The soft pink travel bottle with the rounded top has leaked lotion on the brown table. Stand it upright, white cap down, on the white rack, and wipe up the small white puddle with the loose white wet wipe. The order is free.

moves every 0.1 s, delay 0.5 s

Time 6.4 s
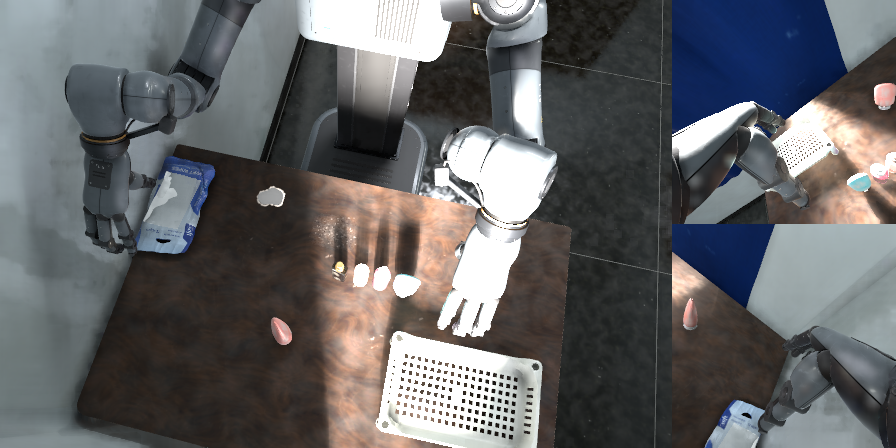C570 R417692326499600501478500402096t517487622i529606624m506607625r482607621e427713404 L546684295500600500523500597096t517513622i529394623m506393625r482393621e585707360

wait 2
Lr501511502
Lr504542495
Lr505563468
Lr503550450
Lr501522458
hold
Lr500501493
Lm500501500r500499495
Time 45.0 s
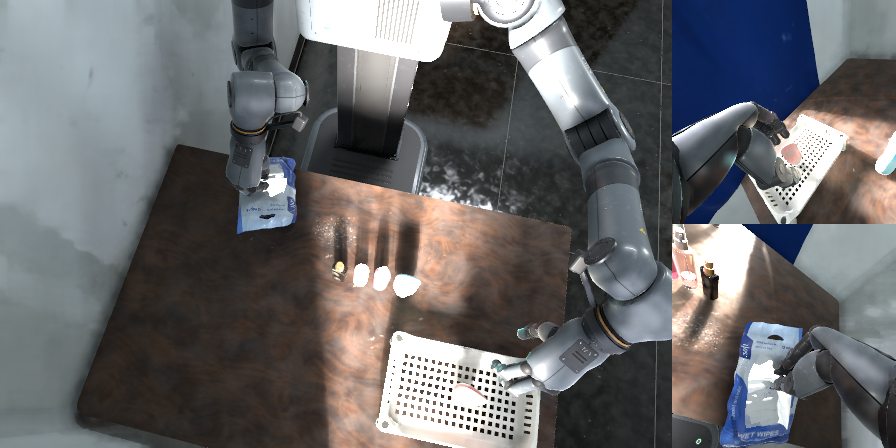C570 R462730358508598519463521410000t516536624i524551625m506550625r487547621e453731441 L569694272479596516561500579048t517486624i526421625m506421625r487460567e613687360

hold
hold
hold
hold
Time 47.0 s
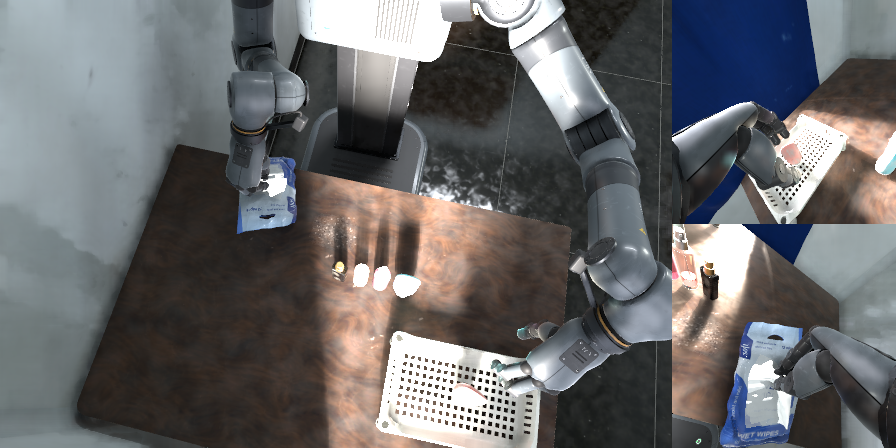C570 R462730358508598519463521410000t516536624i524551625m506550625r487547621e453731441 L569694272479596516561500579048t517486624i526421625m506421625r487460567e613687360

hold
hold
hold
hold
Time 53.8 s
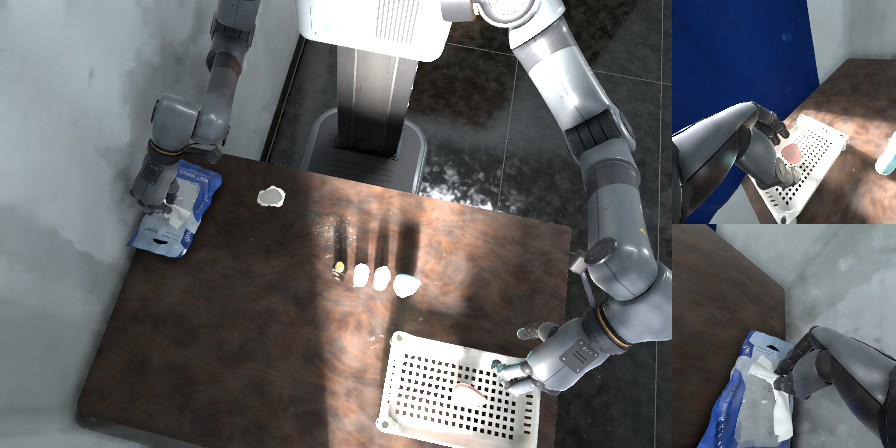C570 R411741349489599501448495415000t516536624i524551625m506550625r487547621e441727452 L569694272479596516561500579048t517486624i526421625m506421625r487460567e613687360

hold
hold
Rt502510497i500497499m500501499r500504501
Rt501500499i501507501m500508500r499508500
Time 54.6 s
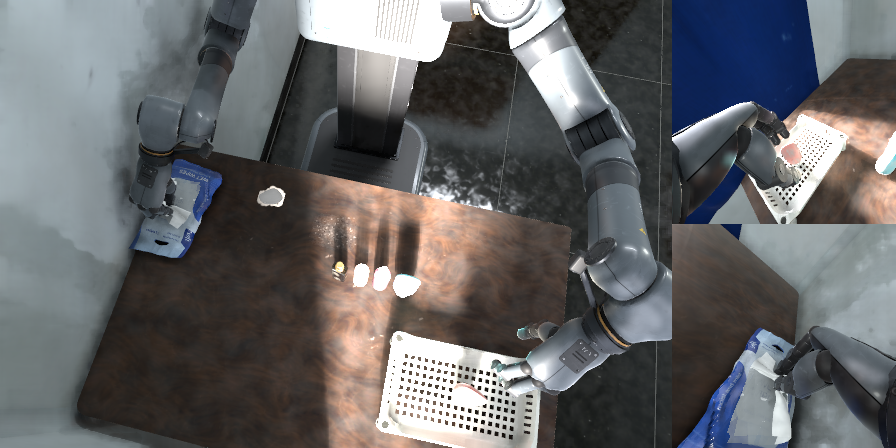C570 R411743349494600503458500409000t516536624i524551625m506550625r487547621e438726452 L569694272479596516561500579048t517486624i526421625m506421625r487460567e613687360

Rt500499500
hold
hold
hold
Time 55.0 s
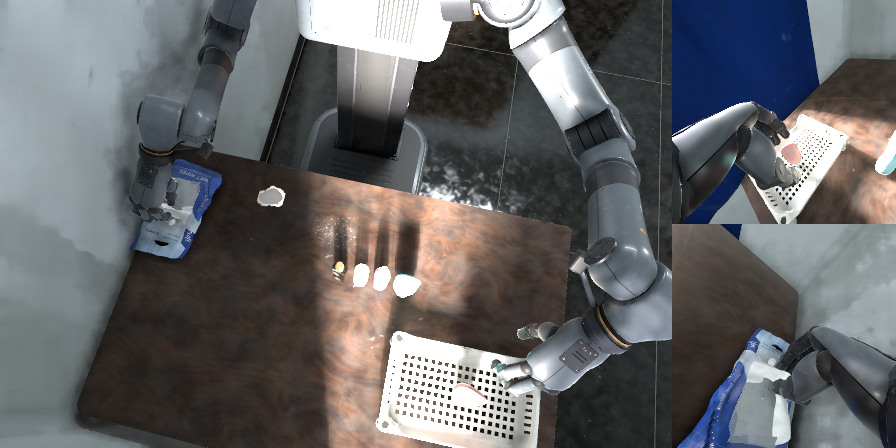C570 R411743349494600503458500409015t517531623i525562625m506562624r486563622e438726452 L569694272479596516561500579048t517486624i526421625m506421625r487460567e613687360

R500499499500494499500t500501500i500499500m500498500r500499500
R500497498499490499500t500504500i500496500m500495500r500496500
R499497499499493499500
Rt500504500i500496500m500495500r500496500
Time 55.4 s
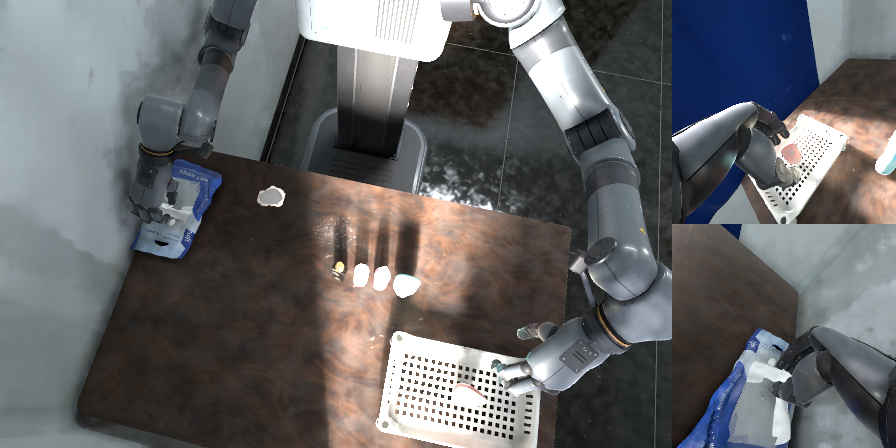C570 R411743349494600503458500409018t517529623i525564624m506564624r486565621e438726453 L569694272479596516561500579048t517486624i526421625m506421625r487460567e613687360

Rt500503500i500496500m500495500r500496500
Rt500503500i500496500m500495500r500496500
Rt500503500i500496500m500495500r500496500
Rt500503500i500496500m500495500r500496500
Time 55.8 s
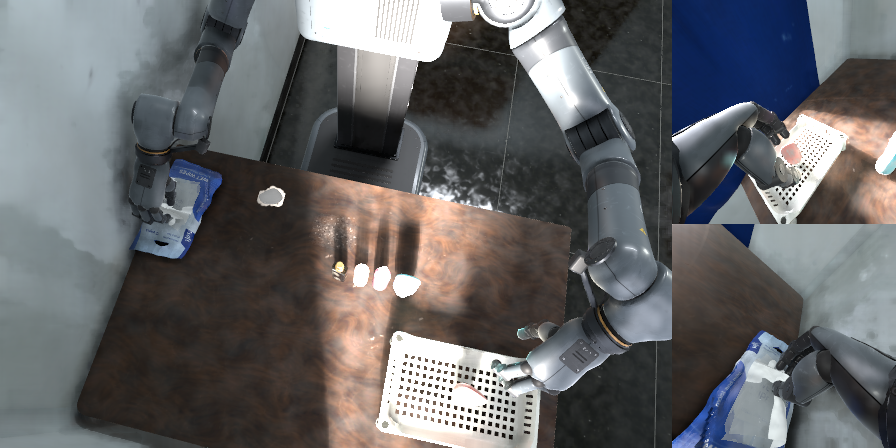C570 R411742349495600501467499406013t517532623i525562624m506561625r486562621e436725453 L569694272479596516561500579048t517486624i526421625m506421625r487460567e613687360

Rt500503500i500496500m500495500r500496500
Rt500504500i500495500m500495500r500496500
Rt500504500i500495500r500496500
Rt500505500i499494499r500496500
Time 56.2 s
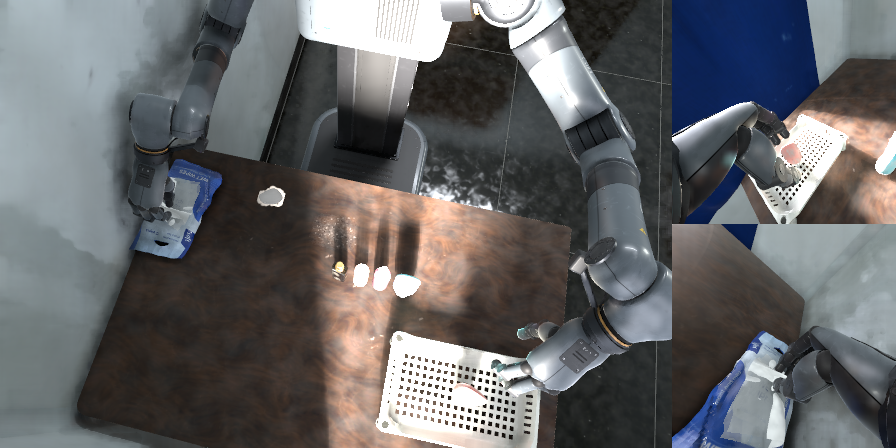C570 R411742349495600501468500405003t517536623i524557624m506554625r487557621e435725453 L569694272479596516561500579048t517486624i526421625m506421625r487460567e613687360

Rm500497499r500496500
Rt501507498m500496498
Rt501512496i499493497m500495497
Rt501515495i499491497m500494497
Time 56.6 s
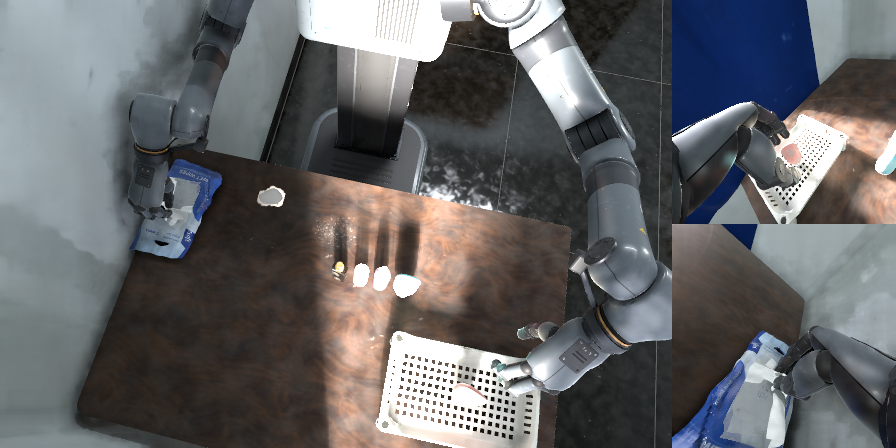C570 R411742349495600501468500405000t517537624i524553625m506550626r487552621e435725453 L569694272479596516561500579048t517486624i526421625m506421625r487460567e613687360

hold
hold
hold
hold
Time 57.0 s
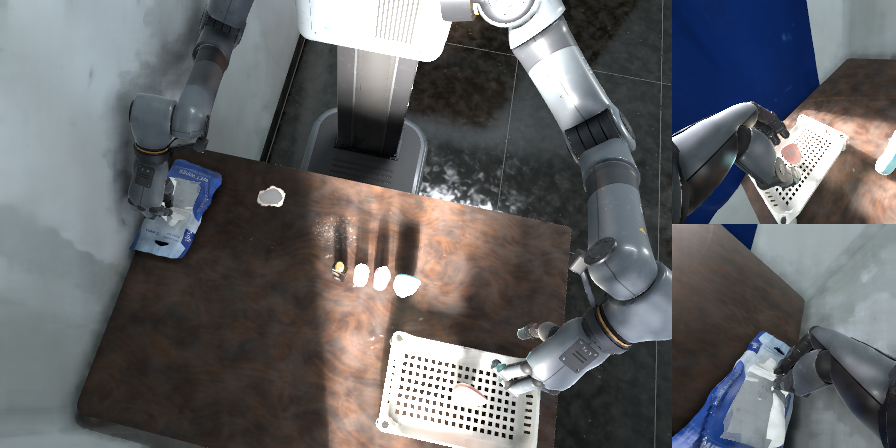C570 R411742349495600501468500405000t517537625i524552625m506550626r487548621e435725453 L569694272479596516561500579048t517486624i526421625m506421625r487460567e613687360

R501494502
R502487503
R503484504
R503484505
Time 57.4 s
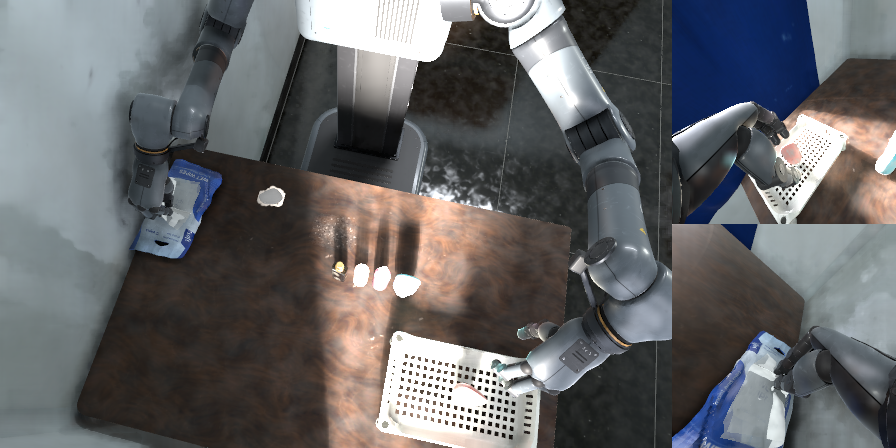C570 R411742349495600501468500405000t516537624i524552625m506550626r487548621e435725453 L569694272479596516561500579048t517486624i526421625m506421625r487460567e613687360

R502484504
R502485504
R502490503
hold
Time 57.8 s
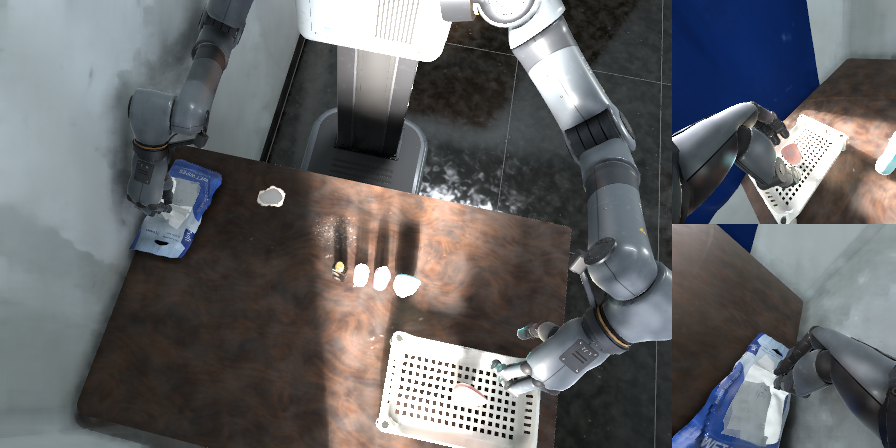C570 R411738349495600501468500405000t516537624i524551625m506550626r487548621e435725453 L569694272479596516561500579048t517486624i526421625m506421625r487460567e613687360

hold
hold
hold
hold
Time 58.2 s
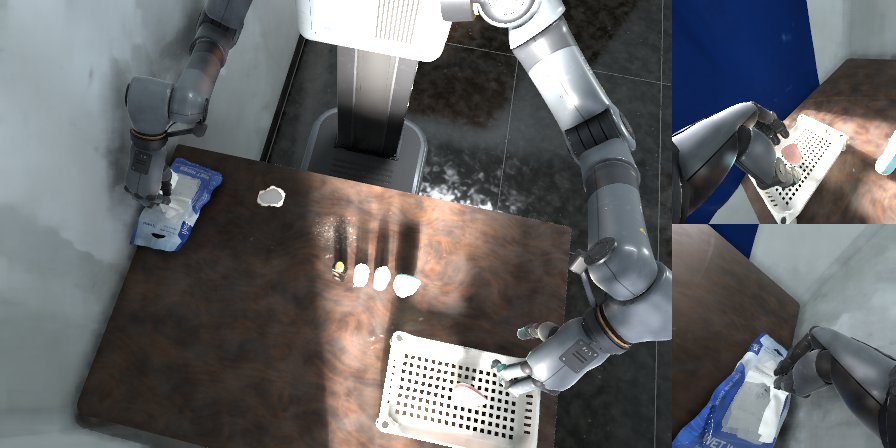C570 R412732351495600501468500405000t516537624i524551625m506550626r487548621e434725452 L569694272479596516561500579048t517486624i526421625m506421625r487460567e613687360

hold
hold
hold
hold
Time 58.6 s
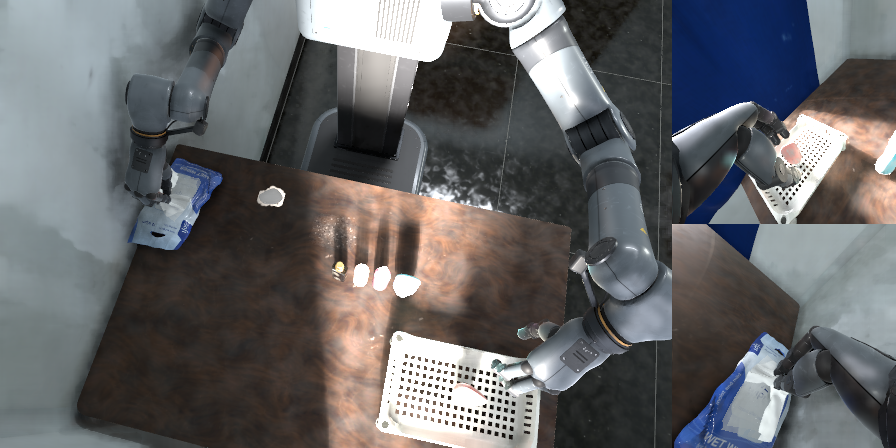C570 R413732352495600501468500405000t516537624i524551625m506550626r487548621e434725452 L569694272479596516561500579048t517486624i526421625m506421625r487460567e613687360

hold
hold
hold
hold
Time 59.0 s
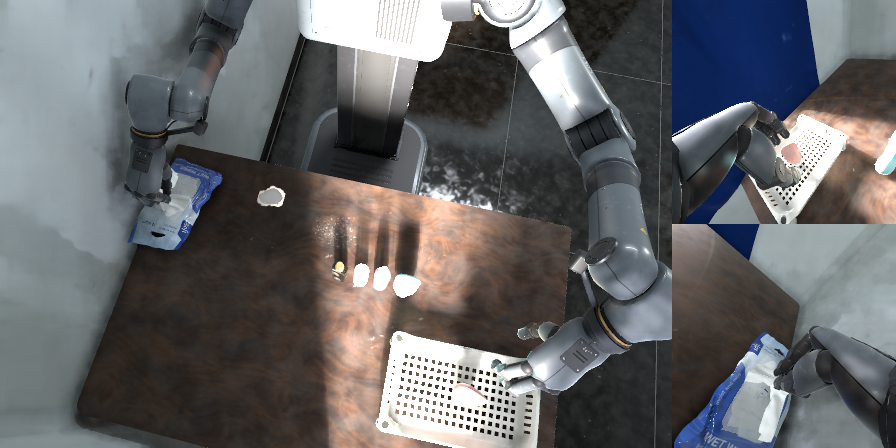C570 R413732352495600501468500405000t516537624i524551625m506550626r487548621e434725452 L569694272479596516561500579048t517486624i526421625m506421625r487460567e613687360

hold
hold
hold
hold
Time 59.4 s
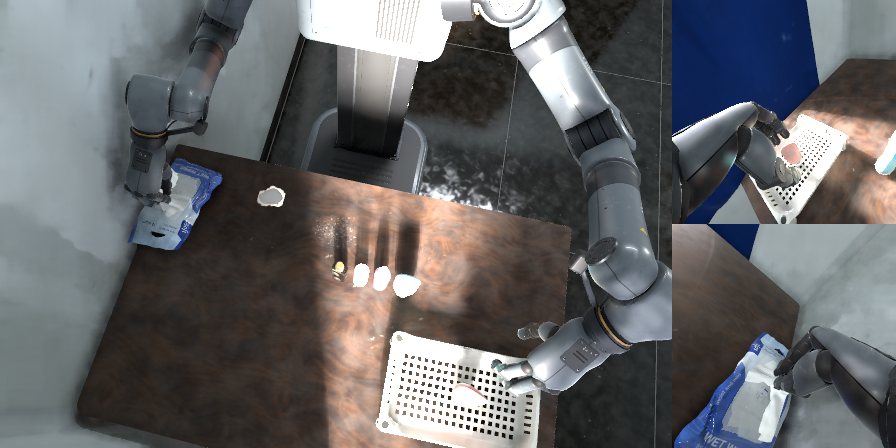C570 R413732352495600501468500405000t516537624i524551625m506550626r487548621e434725452 L569694272479596516561500579048t517486624i526421625m506421625r487460567e613687360

hold
hold
hold
hold
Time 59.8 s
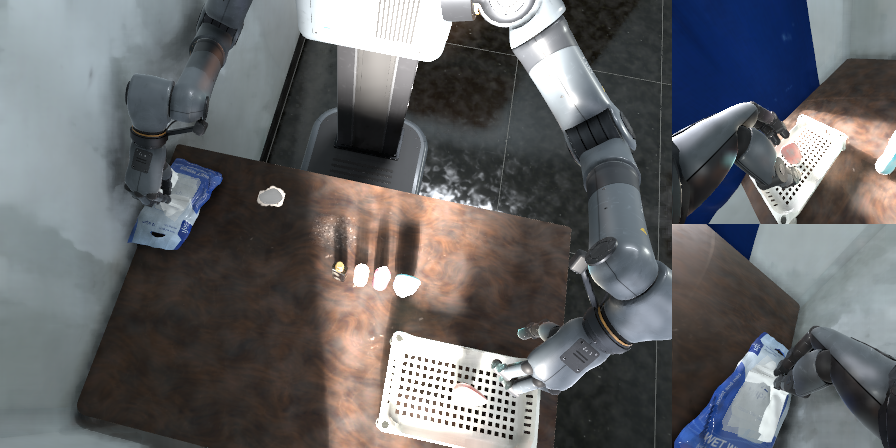C570 R413732352495600501468500405000t516537624i524551625m506550626r487548621e434725452 L569694272479596516561500579048t517486624i526421625m506421625r487460567e613687360

hold
hold
hold
hold
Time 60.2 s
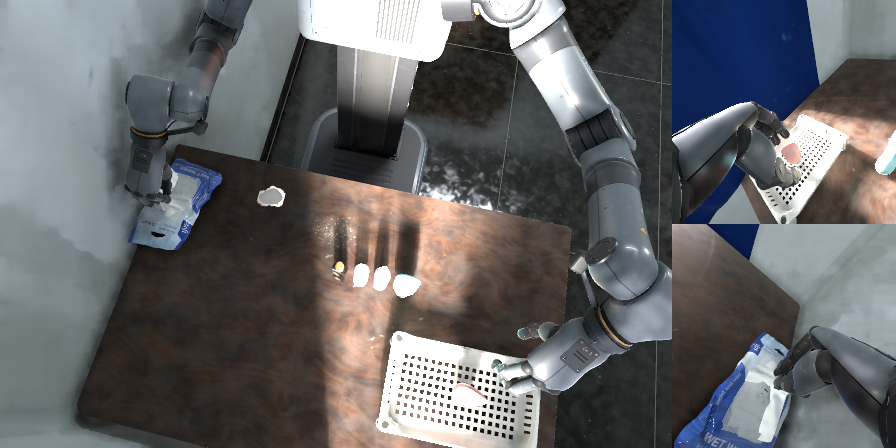C570 R413732351495600501468500405000t516537624i524551625m506550626r487548621e434725452 L569694272479596516561500579048t517486624i526421625m506421625r487460567e613687360

hold
hold
hold
hold
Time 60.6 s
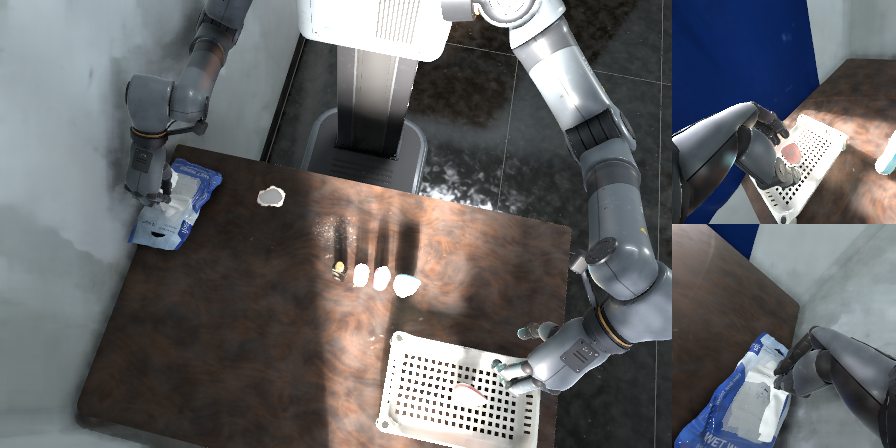C570 R413732351495600501468500405000t516537624i524551625m506550626r487548621e434725452 L569694272479596516561500579048t517486624i526421625m506421625r487460567e613687360

hold
hold
hold
hold
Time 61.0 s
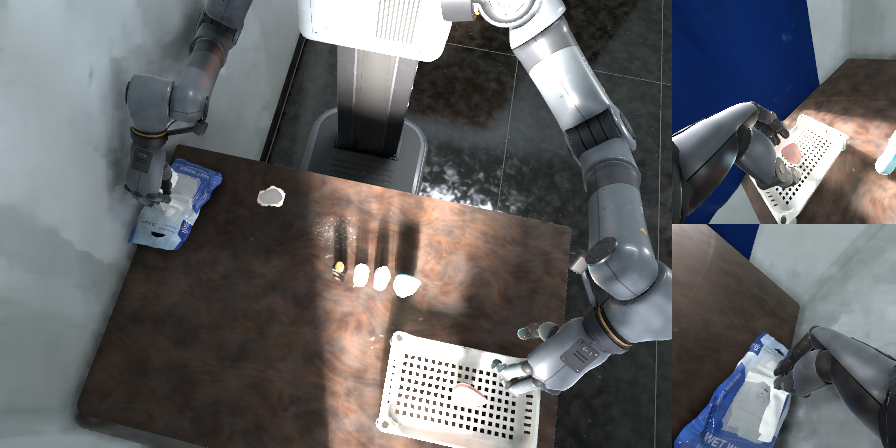C570 R413732351495600501468500405000t516537624i524551625m506550626r487548621e434725452 L569694272479596516561500579048t517486624i526421625m506421625r487460567e613687360

hold
hold
hold
hold
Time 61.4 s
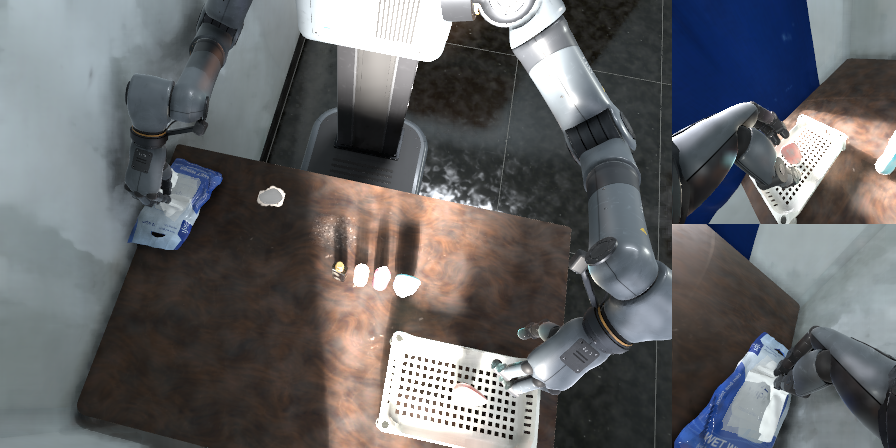C570 R413732351495600501468500405000t516537624i524551625m506550626r487548621e434725452 L569694272479596516561500579048t517486624i526421625m506421625r487460567e613687360

hold
hold
hold
hold
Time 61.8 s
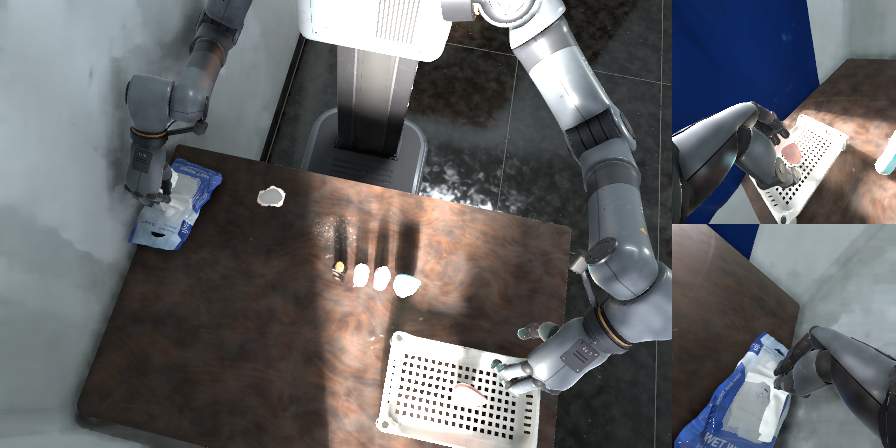C570 R413732351495600501468500405000t516537624i524551625m506550626r487548621e434725452 L569694272479596516561500579048t517486624i526421625m506421625r487460567e613687360

hold
hold
hold
hold
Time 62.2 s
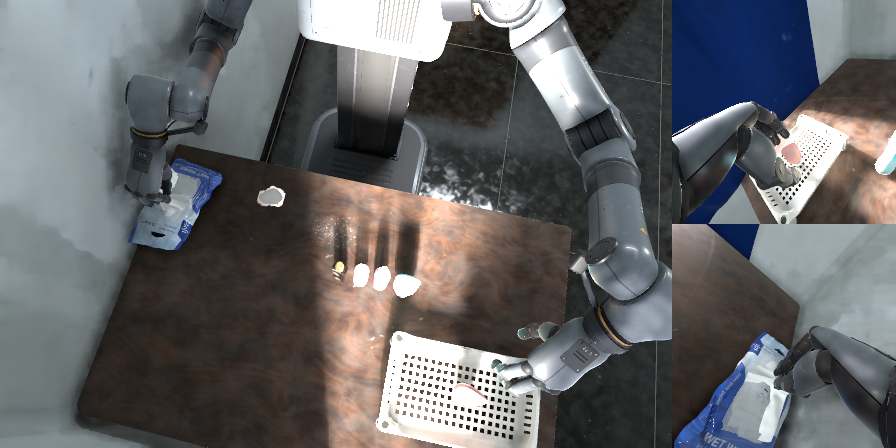C570 R413732351495600501468500405000t516537624i524551625m506550626r487548621e434725452 L569694272479596516561500579048t517486624i526421625m506421625r487460567e613687360

hold
hold
hold
hold
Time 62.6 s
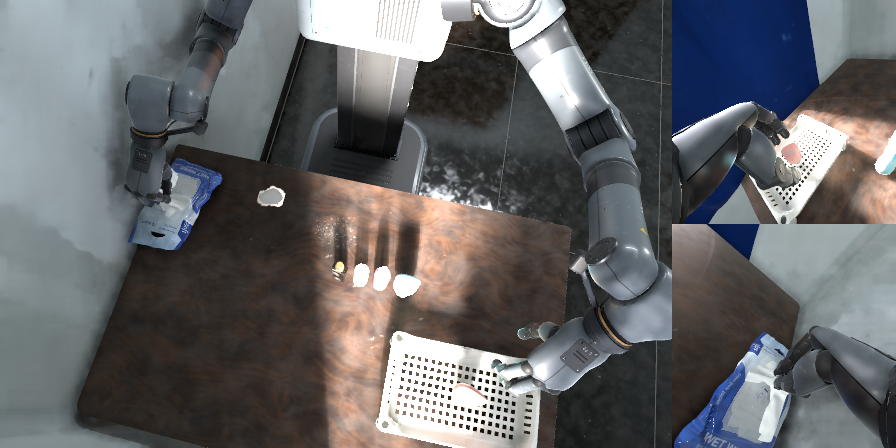C570 R413732351495600501468500405000t516537624i524551625m506550626r487548621e434725452 L569694272479596516561500579048t517486624i526421625m506421625r487460567e613687360

hold
hold
hold
hold
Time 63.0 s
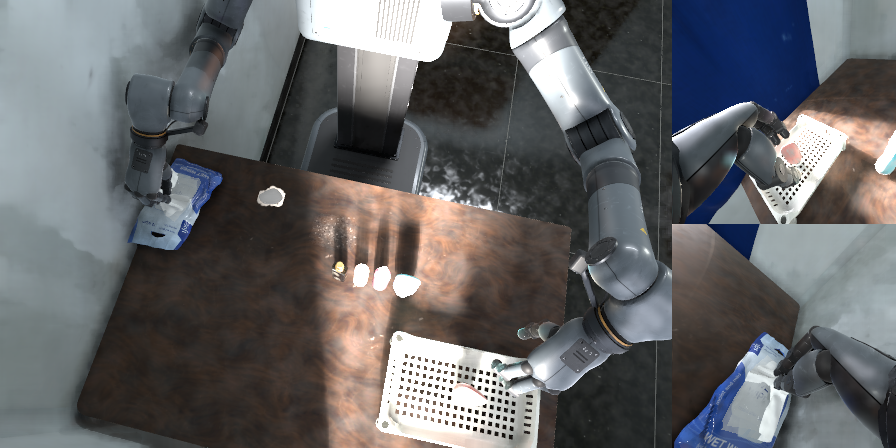C570 R413732351495600501468500405000t516537624i524551625m506550626r487548621e434725452 L569694272479596516561500579048t517486624i526421625m506421625r487460567e613687360

hold
hold
hold
hold
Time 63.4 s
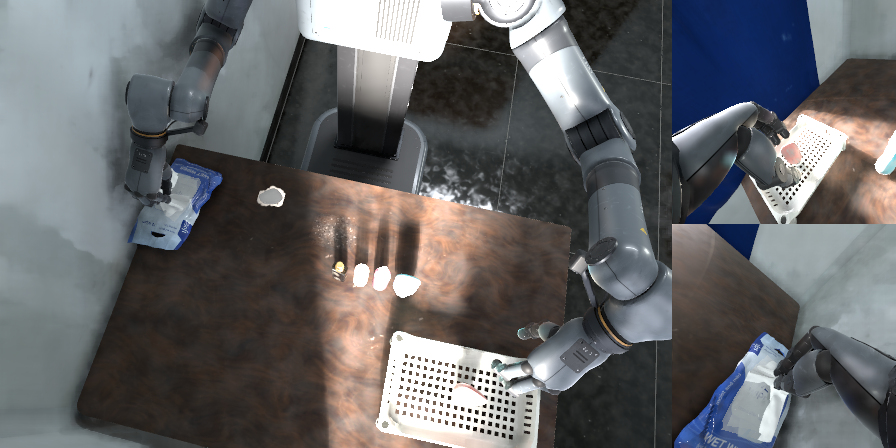C570 R413732351495600501468500405000t516537624i524551625m506550626r487548621e434725452 L569694272479596516561500579048t517486624i526421625m506421625r487460567e613687360

hold
hold
hold
hold
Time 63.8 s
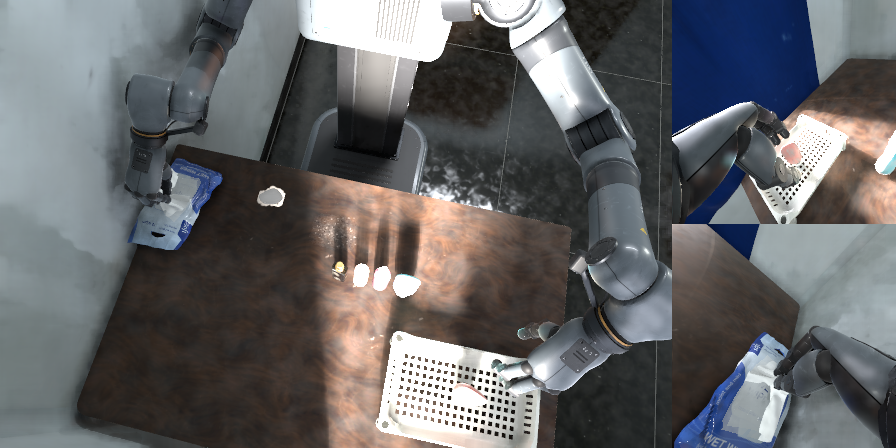C570 R413732351495600501468500405000t516537624i524551625m506550626r487548621e434725452 L569694272479596516561500579048t517486624i526421625m506421625r487460567e613687360

hold
hold
hold
hold
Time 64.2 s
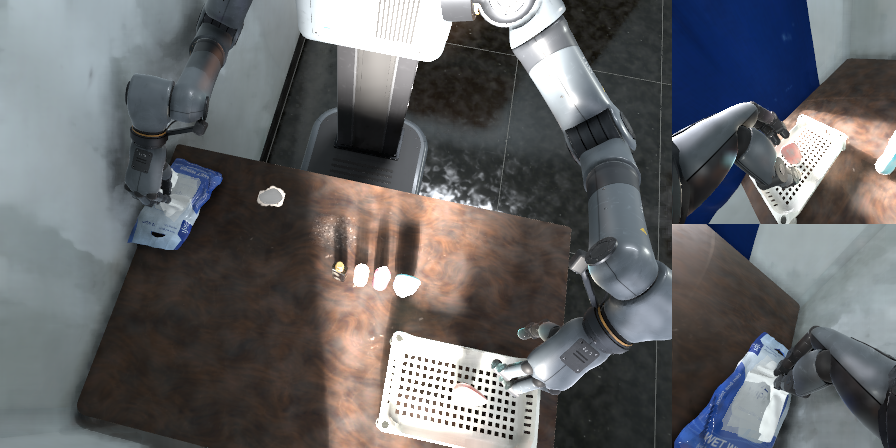C570 R413732351495600501468500405000t516537624i524551625m506550626r487548621e434725452 L569694272479596516561500579048t517486624i526421625m506421625r487460567e613687360

hold
hold
hold
hold
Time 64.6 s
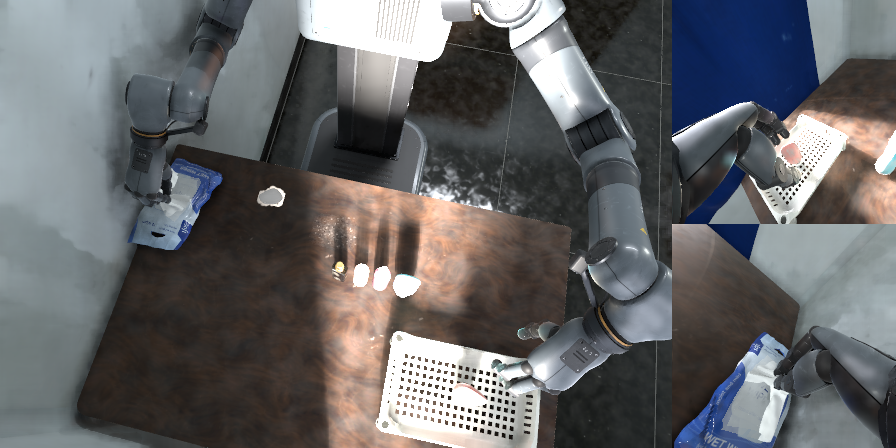C570 R413732351495600501468500405000t516537624i524551625m506550626r487548621e434725452 L569694272479596516561500579048t517486624i526421625m506421625r487460567e613687360

hold
hold
hold
hold
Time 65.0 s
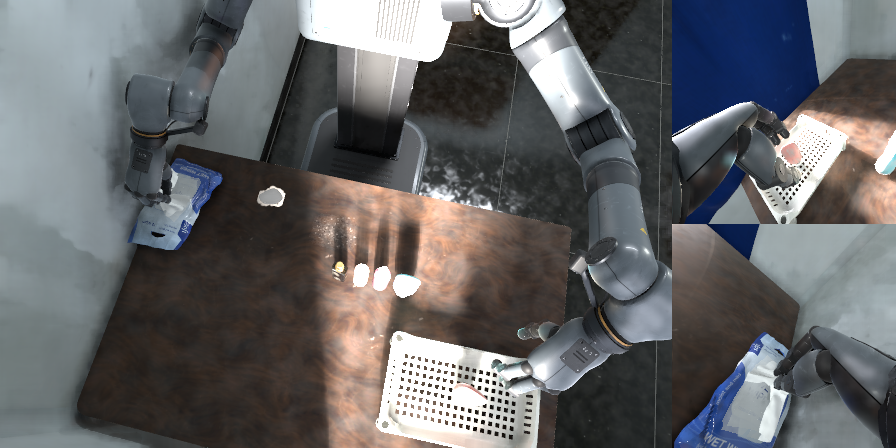C570 R413732351495600501468500405000t516537624i524551625m506550626r487548621e434725452 L569694272479596516561500579048t517486624i526421625m506421625r487460567e613687360

hold
hold
hold
hold
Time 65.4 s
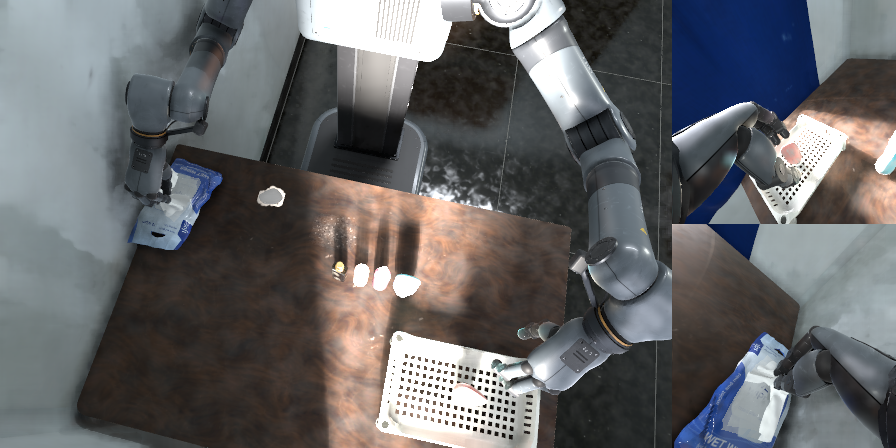C570 R413732351495600501468500405000t516537624i524551625m506550626r487548621e434725452 L569694272479596516561500579048t517486624i526421625m506421625r487460567e613687360

hold
hold
hold
hold
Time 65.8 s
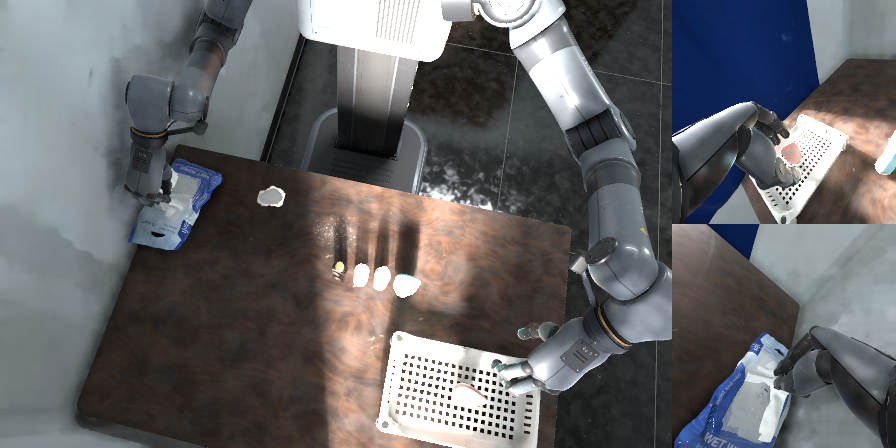C570 R413732351495600501468500405000t516537624i524551625m506550626r487548621e434725452 L569694272479596516561500579048t517486624i526421625m506421625r487460567e613687360

hold
hold
hold
hold
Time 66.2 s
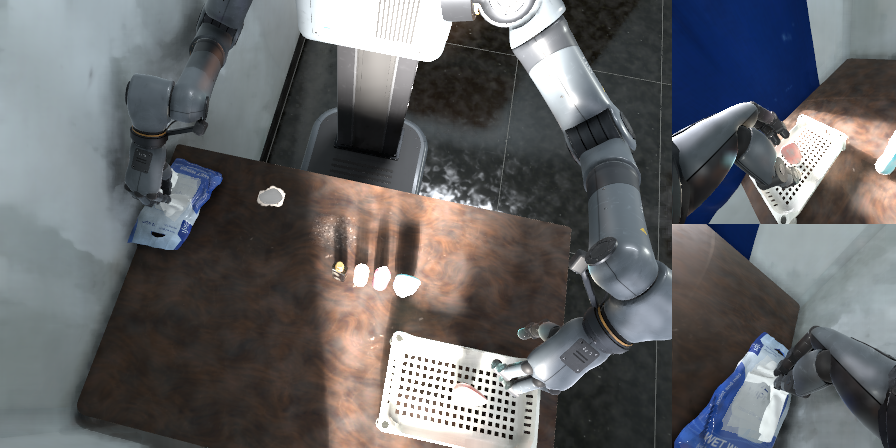C570 R413732351495600501468500405000t516537624i524551625m506550626r487548621e434725452 L569694272479596516561500579048t517486624i526421625m506421625r487460567e613687360

hold
hold
hold
hold
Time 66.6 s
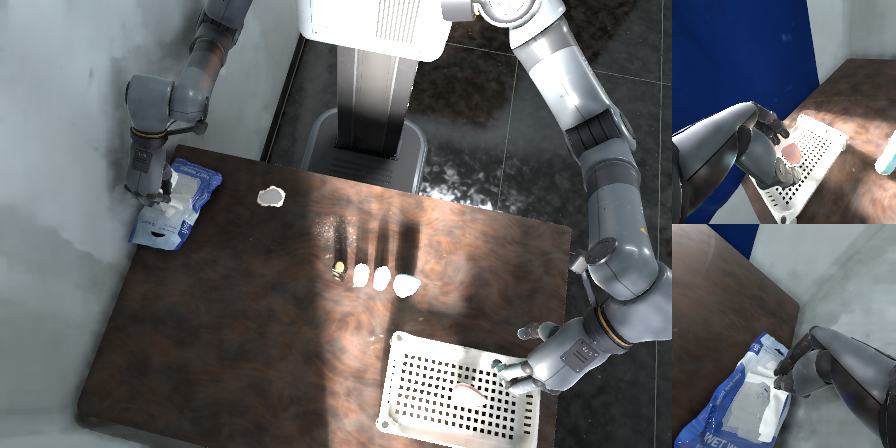C570 R413732351495600501468500405000t516537624i524551625m506550626r487548621e434725452 L569694272479596516561500579048t517486624i526421625m506421625r487460567e613687360

hold
hold
hold
R498504499 L490501503500502500500t500496500i500504500m500504500
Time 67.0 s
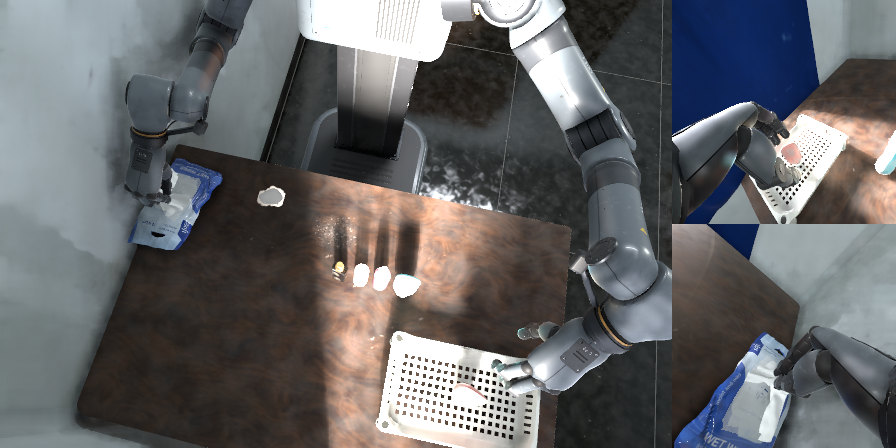C570 R413732351495600501468500405000t516537624i524551625m506550626r487548621e434725452 L569694272479596516561500579048t517486624i526421625m506421625r487460567e613687360

R498509499 L478502507499503501500t500490500i499509500m500510500
R499512499 L466503512498505502500t500488500i499512500m500512500
R499511500 L458503516498507502500t500489500i499512500m500513500
R500511500 L453504518497508503500t500490500i499505500m500506500
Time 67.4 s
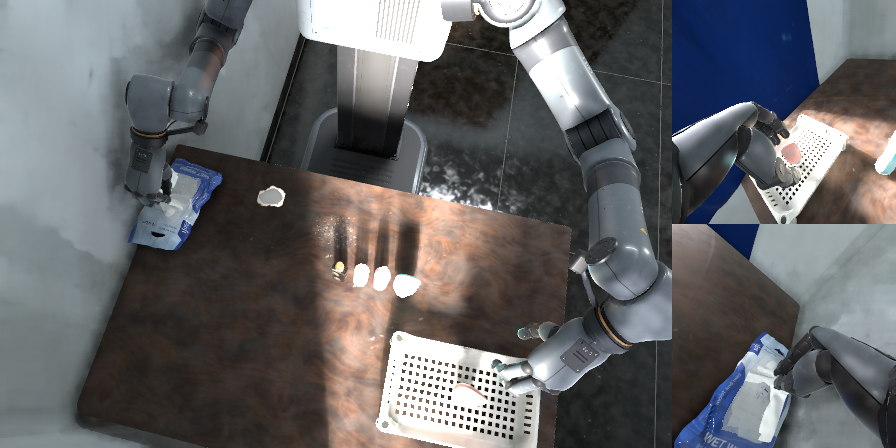C570 R413732351495600501468500405000t516537624i524551625m506550626r487548621e434725452 L569694272479596516561500579048t517486624i526421625m506421625r487460567e613687360

R500510499 L452505518497508503500t500496500i499505500m500505500
R500506499 L451505518498508503500t500496500
L451504517498508503500t500497499i500504499m500504499
L451504517497508503500t500498500i500501500m500501500
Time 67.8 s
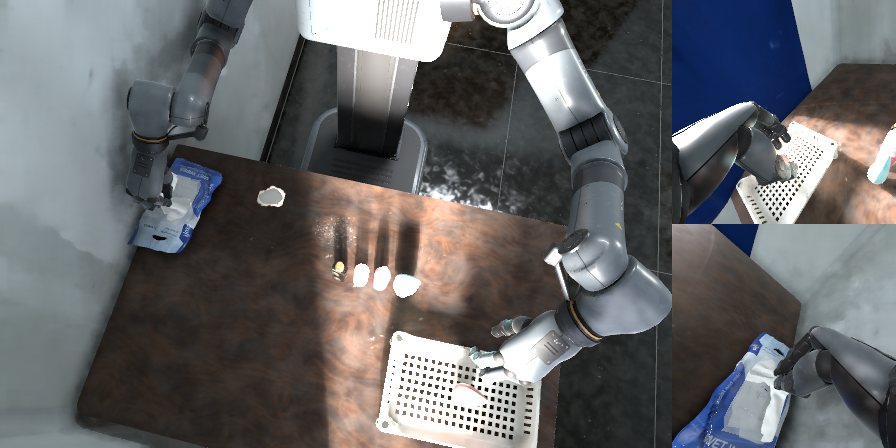C570 R412736351495600502468500405000t516537624i524551625m506550626r487548621e435725453 L557695276479596516566502575028t517476624i525432625m506432625r487460567e612690360

R499500501 L451504518497508503500
L452505518498508502500m500499500
L451505518498508503500
L451505517497508503500
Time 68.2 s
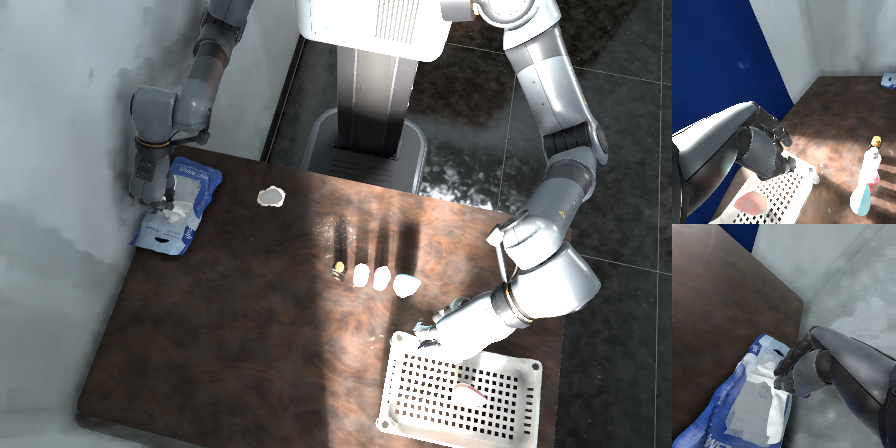C570 R412739351495600501468500405000t516537624i524551625m506550626r487548621e436725454 L536697283477596515574508567014t517469624i525438625m506439625r487460567e606695360

L452505517497508503500
L452504518497508503500
L451505518497507503500
L451505518497508503500
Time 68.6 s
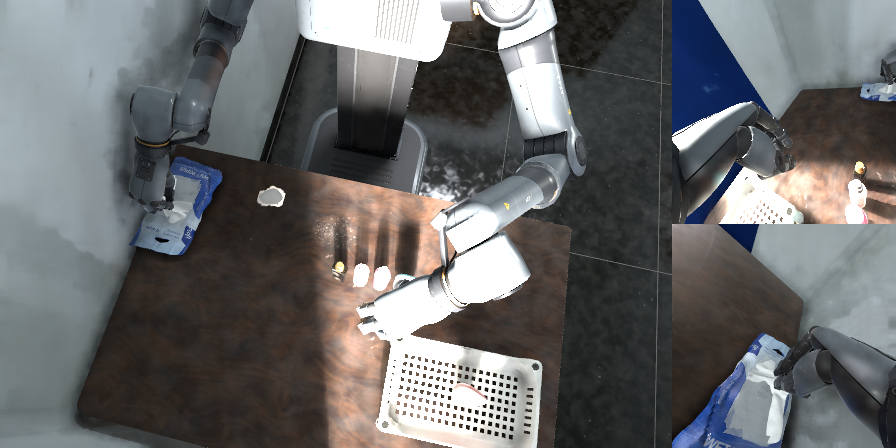C570 R412739351495600501468500405000t516537624i524551625m506550626r487548621e436725455 L514699291475596514582513556012t517467624i525438625m506439625r487460567e598698357

L452507518498508503500
L453510518498508503500
L454513519497507503500
L455516519498504502500
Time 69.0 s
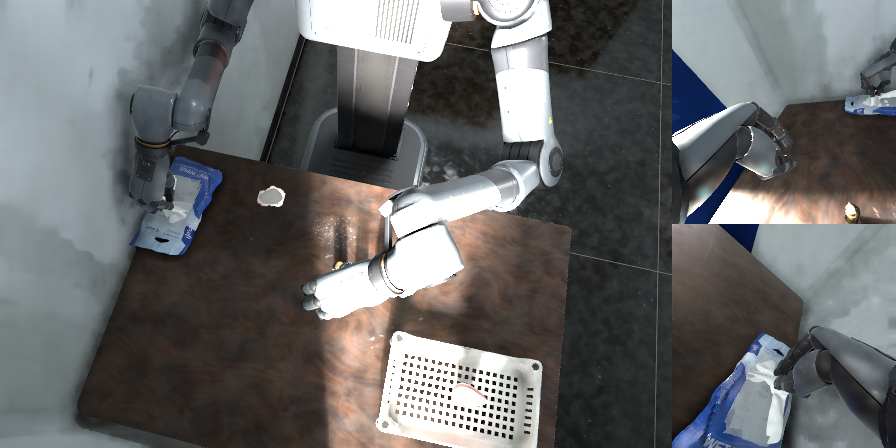C570 R412739351495600501468500405000t516537624i524551625m506550626r487548621e436725455 L492701298473595513587519545012t517468624i525438625m506439625r487460567e588700355

L457520520
L459524520
L460527520
L461528520e482499502
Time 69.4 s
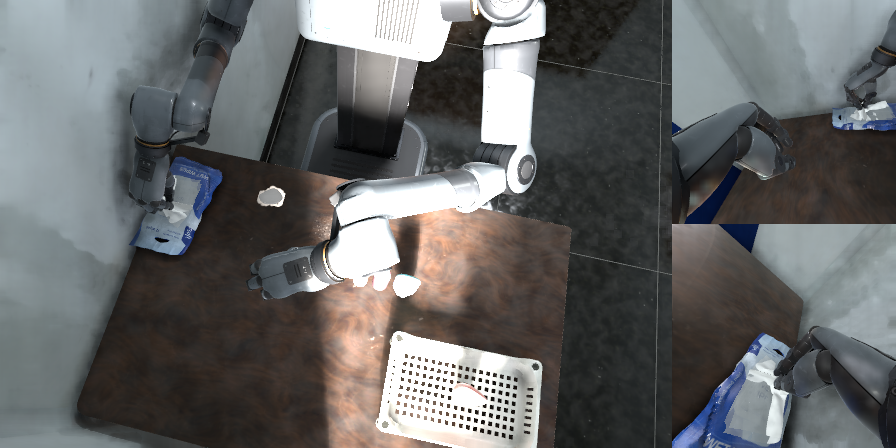C570 R412739351495600501468500405000t516537624i524551625m506550626r487548621e436725455 L471705306471595513591524533012t517467624i525438625m506439625r487460567e576701353

L461529520e487490494
L463529519e485487493
L463529519e477493501
L463529519e471500510
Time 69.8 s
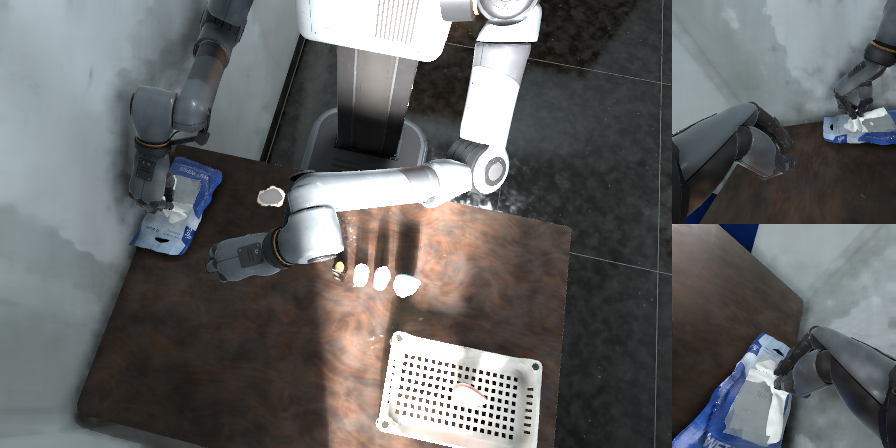C570 R412739351495600501468500405000t516537624i524551625m506550626r487548621e436725455 L449716316470594513592525531012t517467624i525438625m506439625r487460567e562704356

L465528518
L472522515
L481515510
R501499500 L491508504
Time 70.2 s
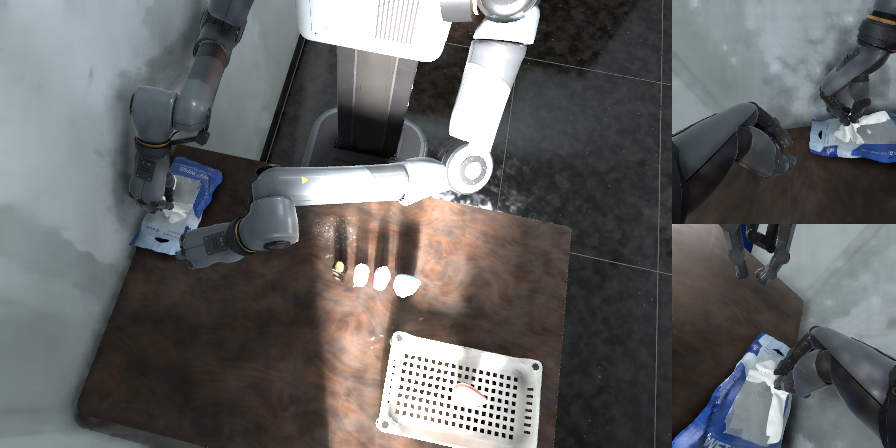C570 R412739351495600501468500405000t516537624i524551625m506550626r487548621e436725454 L434727324470595513592525531012t517467624i525438625m506439625r487460567e556700354

L498502501
hold
hold
hold
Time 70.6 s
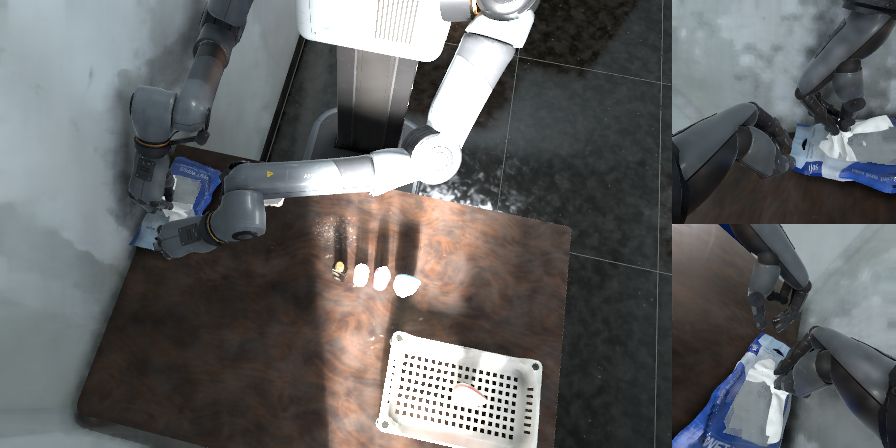C570 R411739351495600501468500405000t516537624i524551625m506550626r487548621e436725455 L420738331470595513592525531012t517467624i525438625m506439625r487460567e543700358

L500500500
hold
hold
hold
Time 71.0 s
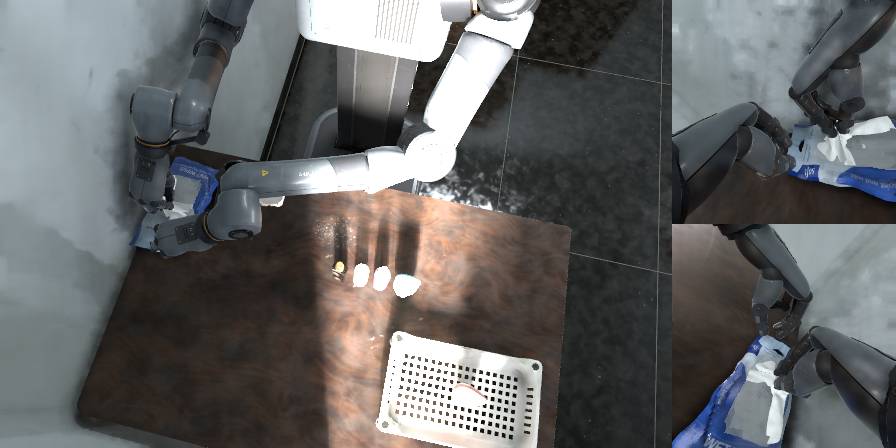C570 R412739351495600501468500405000t516537624i524551625m506550626r487548621e436725454 L419739332470594513592525531012t517467624i525438625m506439625r487460567e541700360

hold
hold
hold
hold
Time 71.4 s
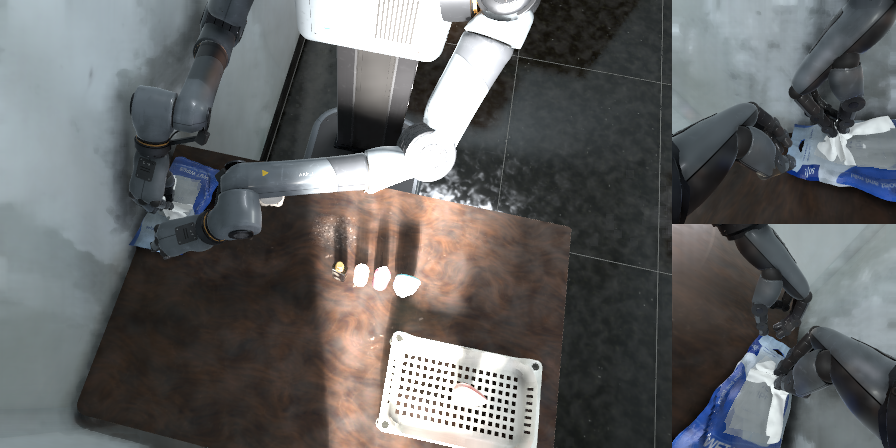C570 R412739351495600501468500405000t516537624i524551625m506550626r487548621e436725454 L419739332470594513592525531012t517467624i525438625m506439625r487460567e541700360

hold
hold
hold
hold
